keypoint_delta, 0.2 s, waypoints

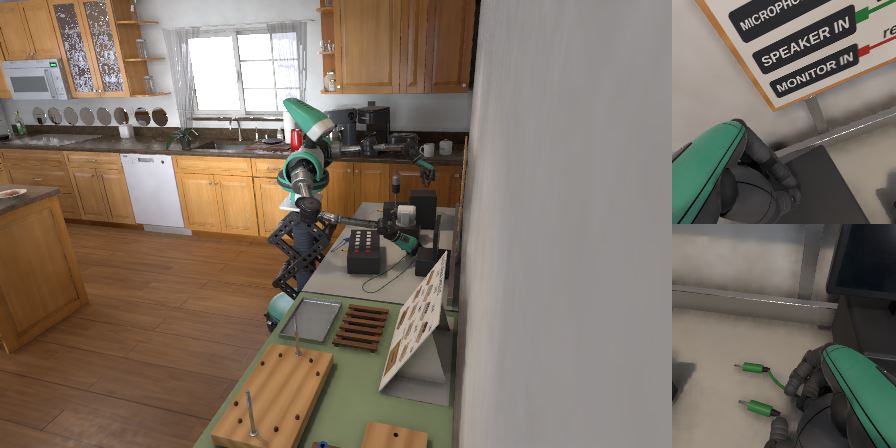R 327 878 1759, 24 85 48, 89 0 -45, 13, tips 18 27 106, 18 66 107, 6 43 74, -9 40 66, -22 39 60. L 454 664 2102, -4 98 -21, -99 -1 14, 0, tips 15 -37 125, 17 -51 126, 6 -43 74, -10 -40 66, -22 -40 59. Base. Camera 899, -1 38 92, 100 3 0

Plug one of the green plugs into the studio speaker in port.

R505503509503501496495501500t500501500i500501500m500500499r500500500l500500500 L500500500t500494500i500501500m500500499r500500499l500500499 B500500500
